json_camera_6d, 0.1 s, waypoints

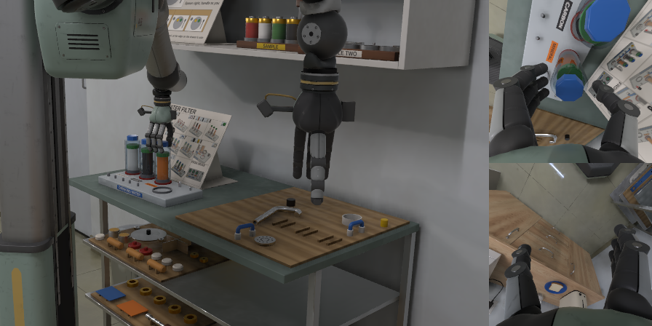R 112 30 960, -3 97 23, 4 -23 97, 126, tips 0 -75 145, 23 74 147, 0 74 147, -23 74 147. L -294 -63 2132, -3 96 26, 40 -23 89, 71, tips 0 45 145, 23 -43 146, 0 -44 147, -23 -43 147. Base. Camera 614, 2 -97 -23
{"right": {"position": [0.112, 0.030, 0.960], "rotation": [-0.999, -0.037, 0.036, 0.044, -0.231, 0.972], "gripper": 0.126, "thumb": [0.000, -0.075, 0.145], "index": [0.023, 0.074, 0.147], "middle": [0.000, 0.074, 0.147], "ring": [-0.023, 0.074, 0.147]}, "left": {"position": [-0.294, -0.063, 2.132], "rotation": [-0.916, -0.132, 0.379, 0.400, -0.231, 0.887], "gripper": 0.071, "thumb": [0.000, 0.045, 0.145], "index": [0.023, -0.043, 0.146], "middle": [0.000, -0.044, 0.147], "ring": [-0.023, -0.043, 0.147]}, "base": [0.000, 0.000, 0.000]}

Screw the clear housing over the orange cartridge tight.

{"right": {"position": [0.111, 0.030, 0.959], "rotation": [-0.999, -0.036, 0.036, 0.044, -0.231, 0.972], "gripper": 0.126, "thumb": [0.000, -0.075, 0.145], "index": [0.023, 0.074, 0.147], "middle": [0.000, 0.074, 0.147], "ring": [-0.023, 0.074, 0.147]}, "left": {"position": [-0.293, -0.064, 2.133], "rotation": [-0.902, -0.139, 0.410, 0.432, -0.226, 0.873], "gripper": 0.055, "thumb": [0.000, 0.035, 0.145], "index": [0.023, -0.036, 0.146], "middle": [0.000, -0.035, 0.147], "ring": [-0.023, -0.034, 0.147]}, "base": [0.000, 0.000, 0.000]}
